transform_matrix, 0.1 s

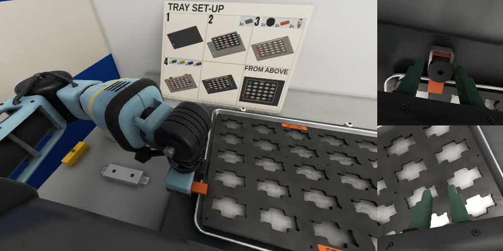R 436 -488 140, 48 -12 -87, -22 -98 1, 24. L 330 55 58, 1 0 -100, 100 -6 1, 47. Base. Camera 192 17 433, 66 15 -73, 22 -98 0
right matrix: 0.850 -0.220 0.478 0.436 -0.186 -0.975 -0.118 -0.488 0.493 0.012 -0.870 0.140; gripper: 0.024
left matrix: 0.062 0.998 0.008 0.330 0.998 -0.062 -0.004 0.055 -0.003 0.008 -1.000 0.058; gripper: 0.047
base: 0.000 0.000 0.000

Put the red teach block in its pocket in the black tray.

left matrix: 0.045 0.999 0.008 0.331 0.999 -0.045 -0.004 0.056 -0.003 0.008 -1.000 0.069
